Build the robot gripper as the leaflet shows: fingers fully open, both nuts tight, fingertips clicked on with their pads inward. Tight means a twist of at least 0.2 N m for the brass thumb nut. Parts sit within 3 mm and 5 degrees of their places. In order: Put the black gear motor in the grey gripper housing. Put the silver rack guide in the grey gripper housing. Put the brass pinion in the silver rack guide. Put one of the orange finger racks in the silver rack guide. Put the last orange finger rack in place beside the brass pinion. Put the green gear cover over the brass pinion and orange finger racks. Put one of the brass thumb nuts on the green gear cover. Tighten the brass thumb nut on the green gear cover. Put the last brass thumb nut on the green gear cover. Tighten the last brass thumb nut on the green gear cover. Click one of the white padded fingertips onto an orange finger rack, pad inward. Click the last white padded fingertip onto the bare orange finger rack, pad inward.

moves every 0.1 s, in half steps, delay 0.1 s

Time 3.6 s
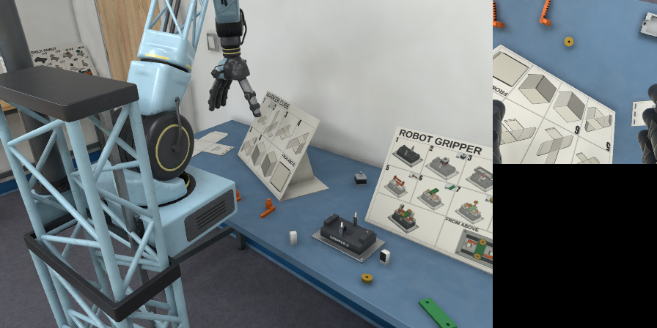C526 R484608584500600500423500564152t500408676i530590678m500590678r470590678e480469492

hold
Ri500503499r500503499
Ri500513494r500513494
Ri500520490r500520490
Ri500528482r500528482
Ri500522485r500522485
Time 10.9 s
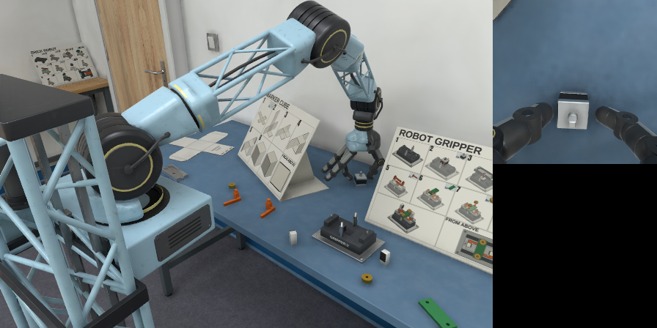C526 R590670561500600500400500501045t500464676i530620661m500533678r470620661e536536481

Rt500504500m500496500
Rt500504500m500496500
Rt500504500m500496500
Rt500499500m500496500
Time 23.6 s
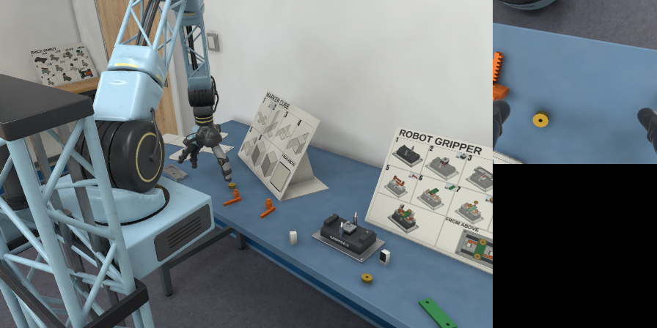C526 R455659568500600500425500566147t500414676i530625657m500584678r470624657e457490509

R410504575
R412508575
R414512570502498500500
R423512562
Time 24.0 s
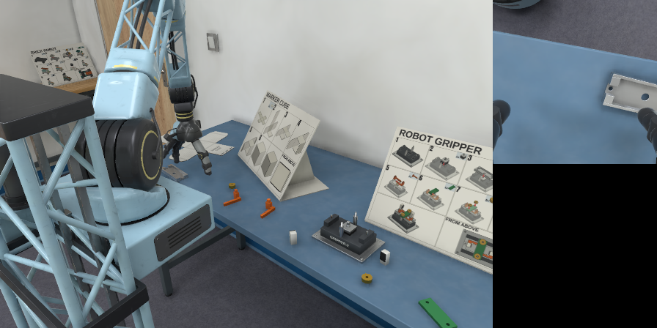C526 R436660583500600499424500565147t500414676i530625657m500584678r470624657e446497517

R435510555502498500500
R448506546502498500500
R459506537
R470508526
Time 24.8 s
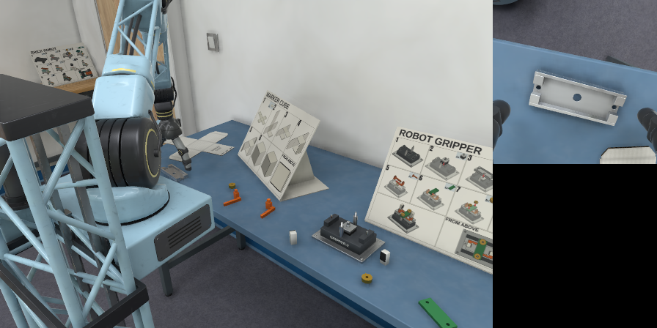C526 R417663600500600499422501563147t500414676i530625657m500584678r470624657e435508525

hold
R498516504
R495532508502500500500
R495542508
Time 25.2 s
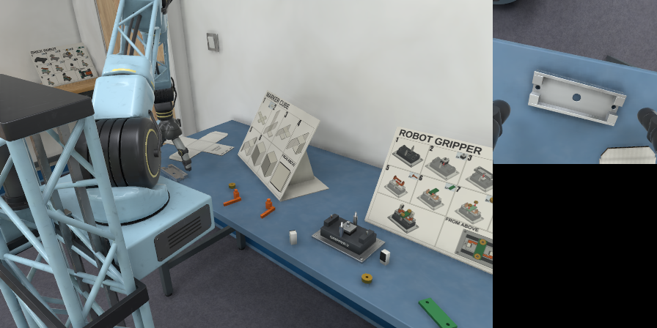C526 R417664600500600500422500563147t500414676i530625657m500584678r470624657e435508525

R496536506
R498528500
R500518500
R500510500
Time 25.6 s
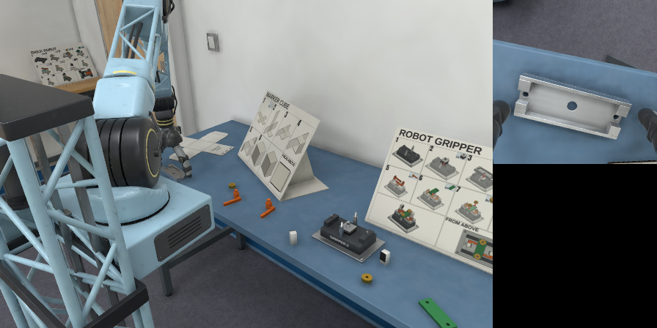C526 R416672601500600500422500563147t500414676i530625657m500584678r470624657e434514529

R500506500
R500504500
hold
hold
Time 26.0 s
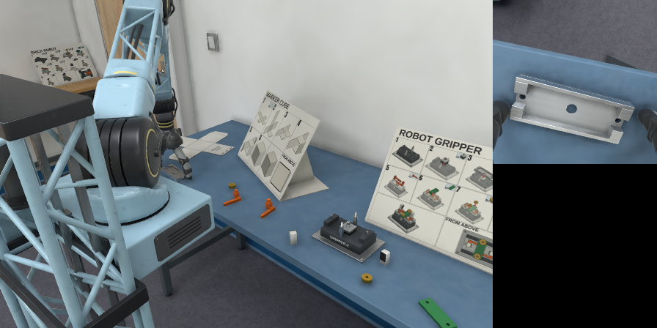C526 R416674601500600500422500563147t500414676i530625657m500584678r470624657e434515529

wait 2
R502498496
R502498494
R500498494
hold
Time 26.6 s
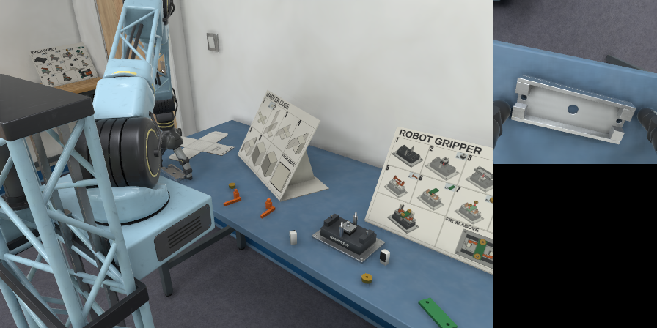C526 R416674601500600500422500563147t500414676i530625657m500584678r470624657e434515529

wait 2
Rt500504500m500497500
Rt500505500m500495500
Rt500505500
Rt500503500m500496500
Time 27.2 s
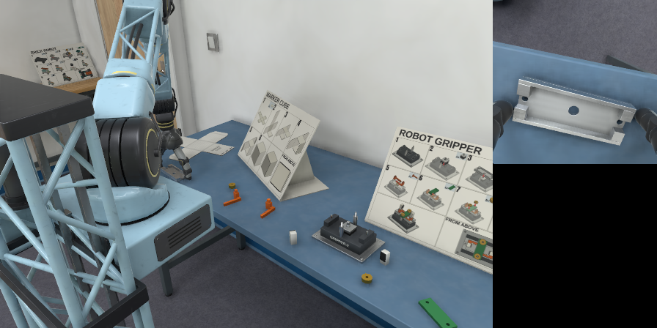C526 R416674600500600500422500563138t500418676i530625657m500579678r470624657e434515529

Rt500502500m500496500
Rt500502500m500496500
Rt500498500m500496500
Rt500502501i500499500m500495501
Rt500511503i500495504m500483503r500495504
Rt500520503i500493506m500471502r500493506
R500498500t500522503i500492506m500467502r500493506
R500494498t500523503i500492506m500466501r500492506
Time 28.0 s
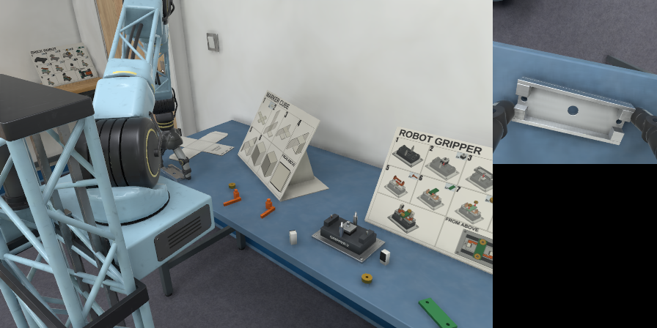C526 R416673600500600500422500563130t500420677i530621660m500573679r470621660e434514529

R500484498t500522502i500492506r500492506
R500474498i500492505r500492506
R500470498i500492505r500492505
R500468500i500492505r500492505
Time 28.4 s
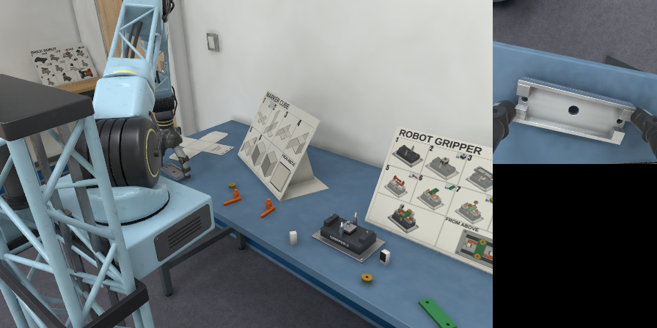C526 R416671600500600500422500563129t500421676i530612667m500573679r470612667e434513528

R502474500i500492505r500493504
R502486500i500492505r500493504
Ri500491504r500494503
R500498500
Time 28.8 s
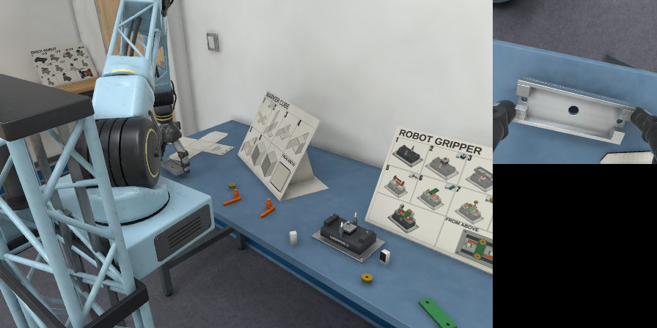C526 R416666600500600500422500563129t500421676i530602673m500573679r470603672e435509526

Ri500495502r500496502
Rm500465501r500496502
R502496498
R506488494
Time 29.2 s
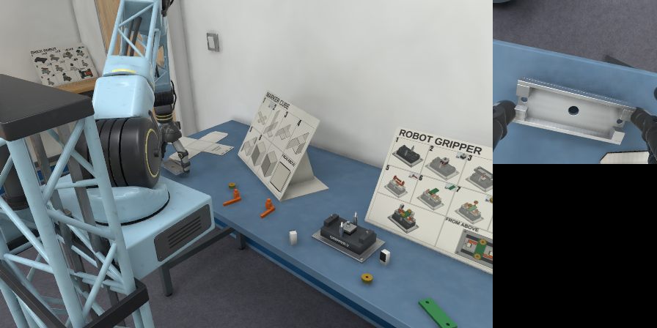C526 R416666600500600500422500563129t500421676i530595676m500573679r470598675e435509526

R517478487
R536476473
R558480456
R575484442
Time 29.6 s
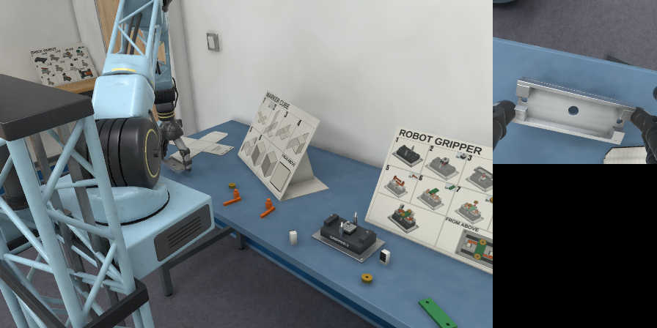C526 R420663597500600501422500563129t500421676i530595676m500573679r470596676e437505524

R584486430
R586486426
R586488426498498500500
R588490427
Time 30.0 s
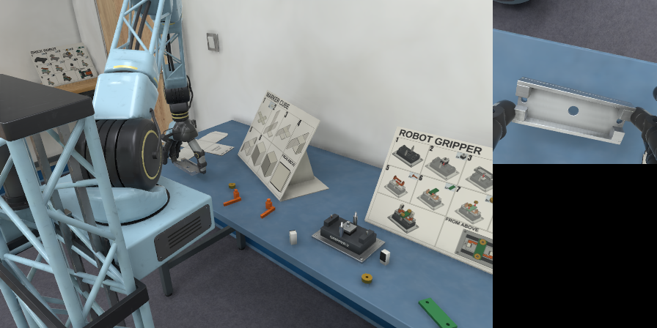C526 R436660584500600501422499563129t500421676i530595676m500573679r470596676e447497516

R588490427
R590488427
R590488427
R592488429500498500500
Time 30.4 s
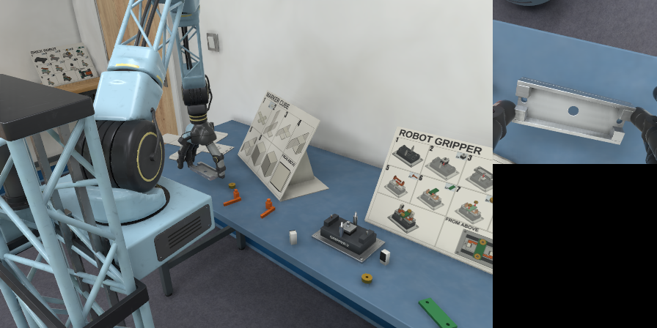C526 R454658569500600501422500562129t500421676i530595676m500573679r470596676e458490508

R590490429
R588490431
R586490430498500500500
R588490431
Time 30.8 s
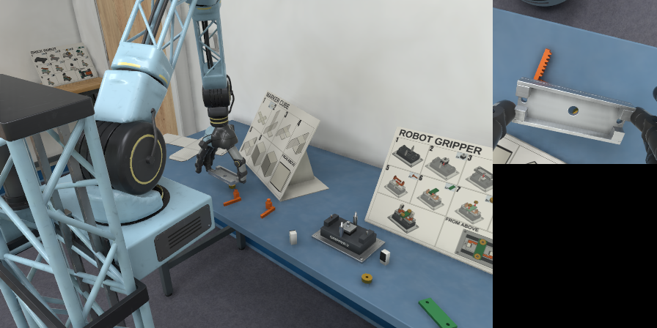C526 R473656554500600501421499561129t500421676i530595676m500573679r470596676e470485499

R590488429
R590490429498500500500
R588490431
R590492431500498500500e546490449
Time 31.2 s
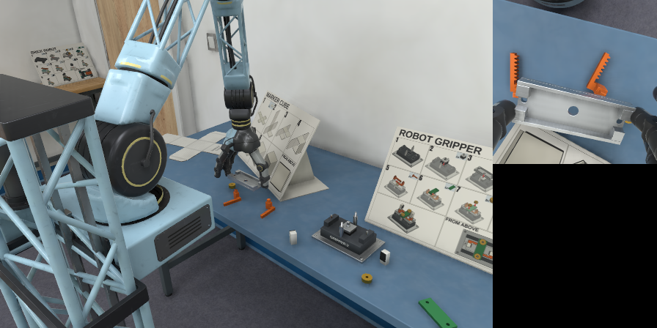C526 R491654539500600501421499561129t500421676i530595676m500573679r470596676e482481488

R592492429e546490445
R590492427
R590492427
R588492429
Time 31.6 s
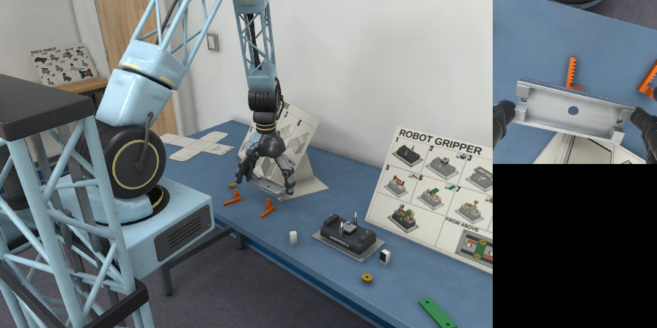C526 R509652524499600501420499560129t500421676i530595676m500573679r470596676e492479476

R586492428498498500500
R586492426
R586492426
R588492429500500498500
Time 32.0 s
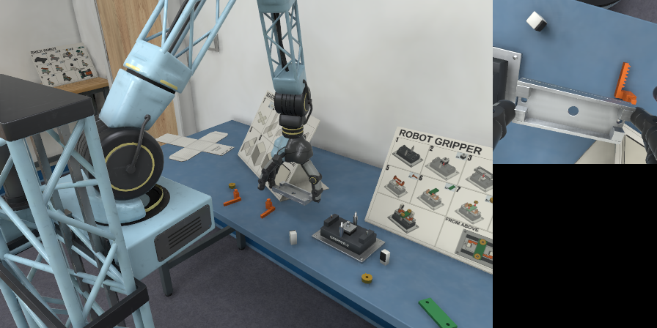C526 R527651509499600500419499559129t500421676i530595676m500573679r470596676e502479463

R588494429
R584496428
R580500432
R569506443
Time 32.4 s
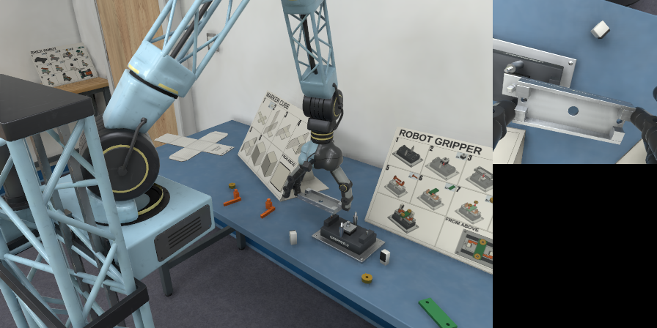C526 R545650494500600500419499559129t500421676i530595676m500573679r470596676e510479450

R556514454500498500500
R543520465
R532522472
R519518483
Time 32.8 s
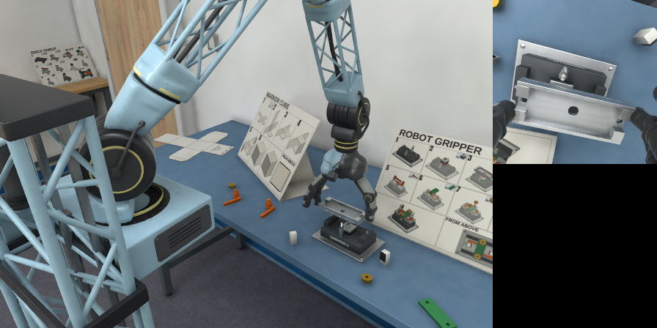C526 R557653484499600501419499558129t500421676i530595676m500573679r470596676e517483442

R509514489
R502506494
Rt500522503m500467501r500499500
hold
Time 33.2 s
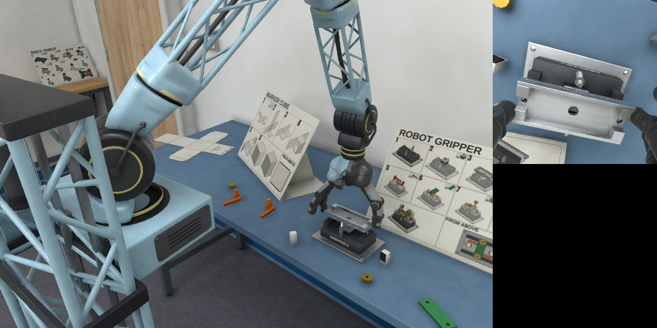C526 R560656481499600501419499558129t500421676i530595676m500573679r470596676e520486441

hold
R500502498
R500506498502502500500
R498506498
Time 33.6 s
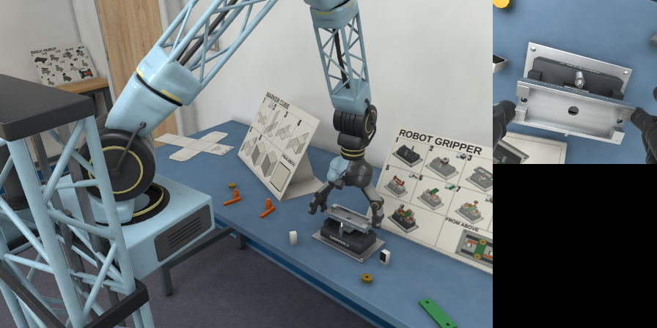C526 R560656481500600500419499558129t500421676i530595676m500573679r470595676e520486441

R498504498
R498502500
R498502500
hold
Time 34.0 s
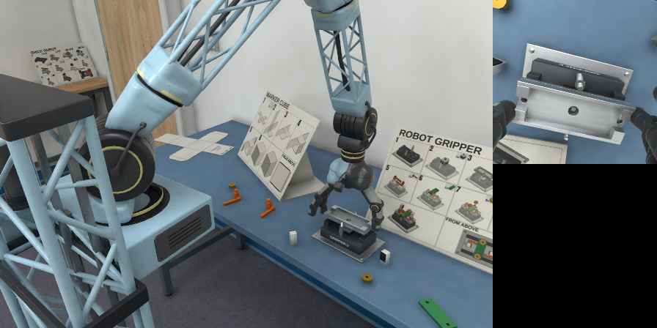C526 R560657481499600501419499559129t500421676i530595676m500573679r470595676e521486441

R500500498
hold
R502500500
hold
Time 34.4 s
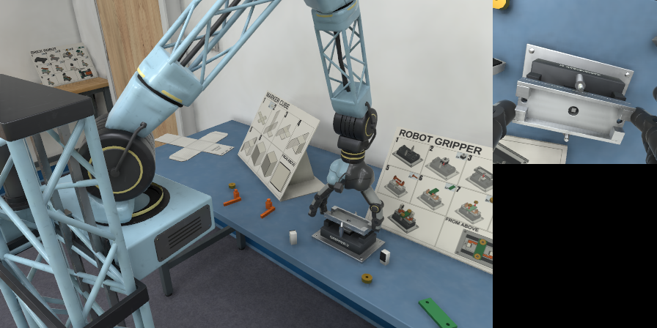C526 R560657481499600501419499559129t500421676i530595676m500573679r470595676e521486441

hold
R498500500
R498502500
hold
hold
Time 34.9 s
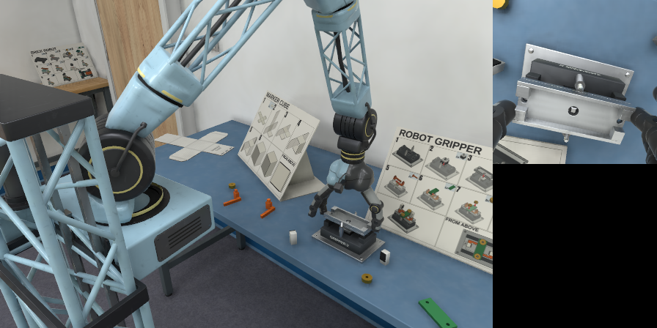C526 R560658481499600501419499559129t500421676i530595676m500573679r470595676e521487441

R500498498
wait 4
R500500500
R500502502
R498502502
R498502500
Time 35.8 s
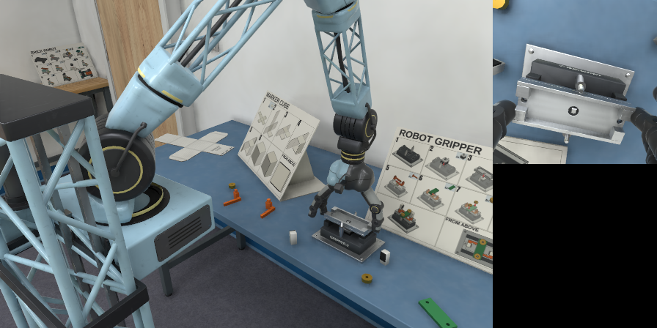C526 R560658481499600501419499559129t500421676i530595676m500573679r470595676e521487441

hold
R502502498
hold
R502500500
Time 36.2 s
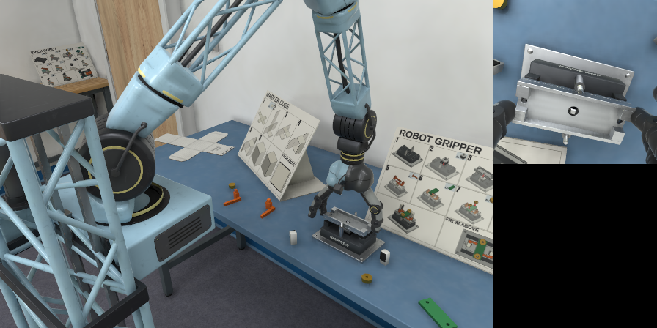C526 R560659481500600501419499559129t500421676i530595676m500573679r470595676e522487441

R500500502
hold
R498502500
R500502500
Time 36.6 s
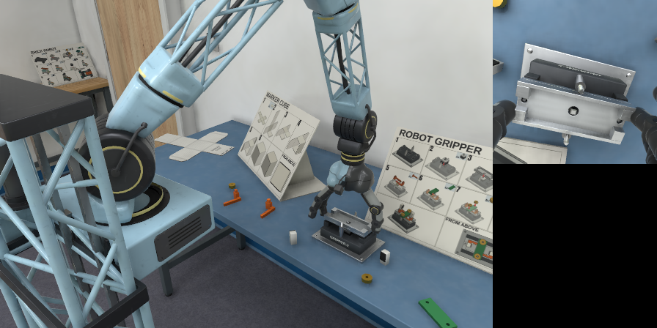C526 R560659481499600501419499559129t500421676i530595676m500573679r470595676e522488442

R500504500
hold
hold
hold
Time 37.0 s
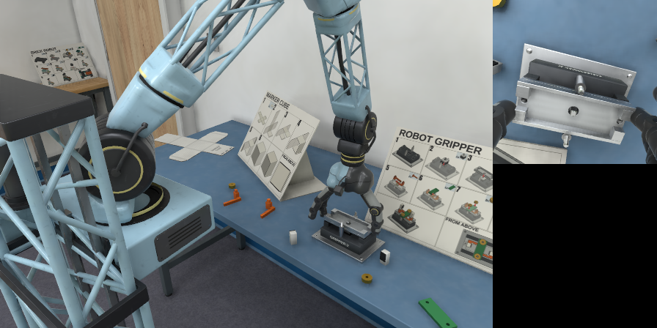C526 R560660481499600501419499559129t500421676i530595676m500573679r470595676e522488442

R498500500t500511502m500483502
R498502500t500499500m500500501
R500502500m500501500
hold
Rt500500501m500501500
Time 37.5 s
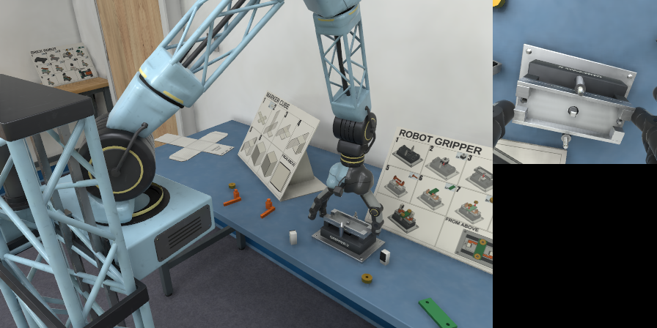C526 R560660481499600501419499559132t500420676i530595676m500575679r470595676e523488442

R500498500t500499500
R500494498t500495500i500502499m500505500r500502499
R498488498t500493500i500515492m500507500r500515492
R498482500t500494500i500520489r500520489
